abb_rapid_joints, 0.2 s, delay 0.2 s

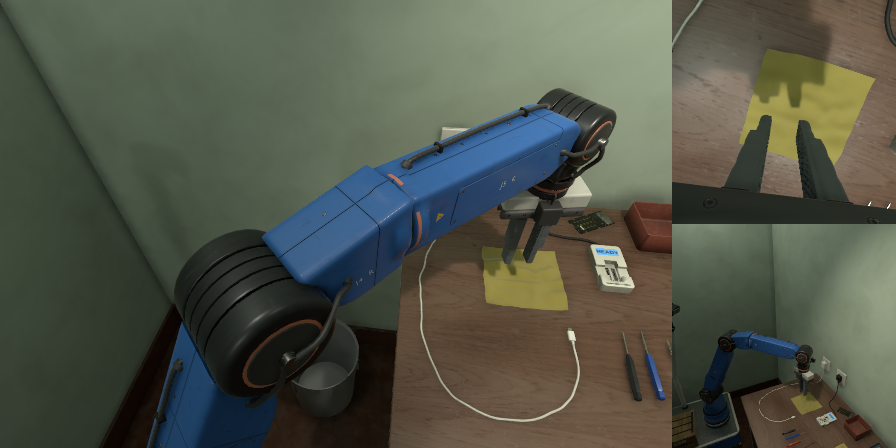R joints 45 23 72 0 85 -55, 803 -608 834, 0 0 -100, 17 -99 0, 28. Camera 253 -389 1449, 68 15 -71, 16 -99 -5
MoveAbsJ [45.2,22.9,72.2,-0.1,84.6,-55.1], vmax, fine, tool0;
g_MoveTo 27.9;

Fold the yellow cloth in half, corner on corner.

MoveAbsJ [42.7,21.0,80.0,-0.1,78.9,-44.0], vmax, fine, tool0;
